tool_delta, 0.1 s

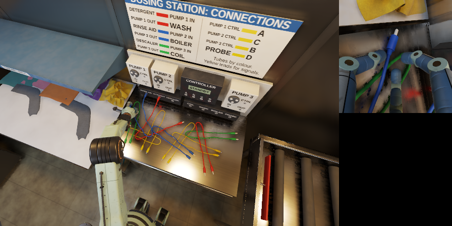R -296 985 592, -2 59 81, 83 -43 34, 27, tips 0 -25 148, 16 9 146, -18 11 147. Base. Camera 1909, -2 88 48, 100 2 0

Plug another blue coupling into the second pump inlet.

R504501499500493496503t500498500i501501500m499499500 B500500500
